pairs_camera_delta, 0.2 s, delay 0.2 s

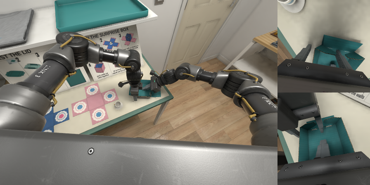R 42 -28 733, -72 32 62, 6 -85 52, 0. L -19 10 714, 3 52 85, 6 -85 52, 80. Base. Head 3 59. Camera 635, 0 -52 -85

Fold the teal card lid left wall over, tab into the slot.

R: position x=+2 y=+6 z=+7 rotation rx=-0.5 ry=+0.9 rz=-0.5 | L: position x=-9 y=-1 z=+2 rotation rx=+0.0 ry=+0.1 rz=+0.0 | base forward=+0 left=+0 turn_left=+0.0 | head pan=-0.1 tilt=+0.0
